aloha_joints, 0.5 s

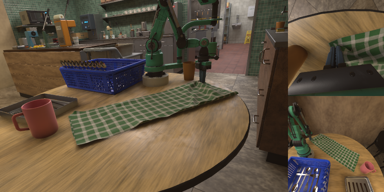R joints -57 21 159 0 90 139, 133 205 25, 0 0 -100, 99 14 0, 2. Camera 868 -243 278, -91 18 -36, 22 97 -8
[-0.996, 0.370, 2.768, 0.000, 1.575, 2.426, 0.03]

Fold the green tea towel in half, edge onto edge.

[-0.986, 0.417, 2.773, 0.064, 1.619, 2.423, 0.00]
